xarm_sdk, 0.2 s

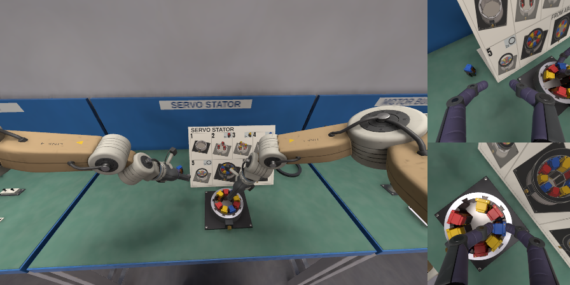R 466 -90 71, 22 25 -94, 78 -63 2, 17, tips 0 -16 145, 0 17 146. L 506 120 152, 57 -33 -75, -50 -87 0, 38, tips 0 27 146, 0 -27 147. Base. Head -1 37. Camera 107 -1 612, 80 -2 -60, -2 -100 0
right.set_servo_cartesian([465.9, -90.1, 70.7, 178.9, -19.4, 51.3])
right.set_gripper_position(113)
right.move_thumb(0.0, -16.3, 144.9)
right.move_index(0.0, 17.1, 146.0)
left.set_servo_cartesian([506.4, 119.5, 151.6, -179.8, -41.0, -30.2])
left.set_gripper_position(258)
left.move_thumb(0.0, 27.3, 146.0)
left.move_index(0.0, -27.5, 146.9)
base.move(0.0, 0.0, 0.0)
head.move(-1.3, 36.7)

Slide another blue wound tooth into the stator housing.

right.set_servo_cartesian([466.1, -90.4, 66.4, 178.8, -19.4, 51.4])
right.set_gripper_position(14)
right.move_thumb(0.0, 13.6, 127.7)
right.move_index(0.0, -28.1, 116.0)
left.set_servo_cartesian([506.4, 119.3, 151.6, -179.8, -41.0, -30.2])
left.set_gripper_position(257)
left.move_index(0.0, -27.4, 147.0)
